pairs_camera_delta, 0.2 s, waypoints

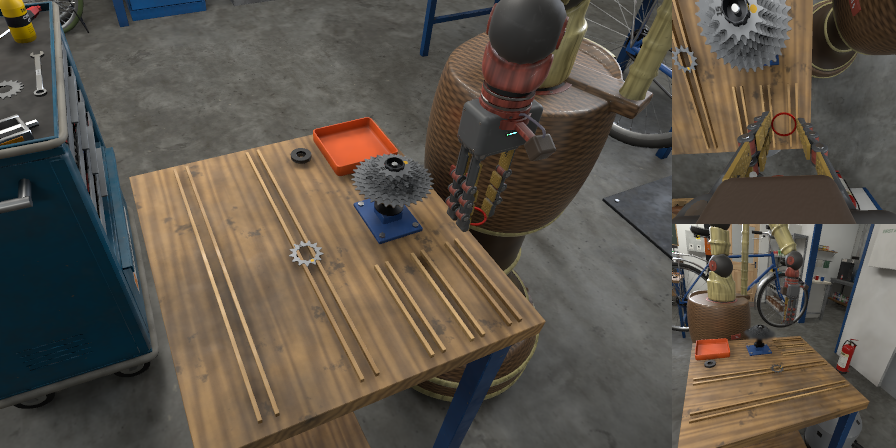R 209 -24 765, -2 71 70, 92 -26 29, 40. Base. Camera 668, 3 -70 -71

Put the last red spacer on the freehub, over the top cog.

position x=-35 y=-41 z=+16 rotation rx=+1.0 ry=-0.3 rz=+0.3 grip=-6 | base forward=+0 left=+0 turn_left=+0.0
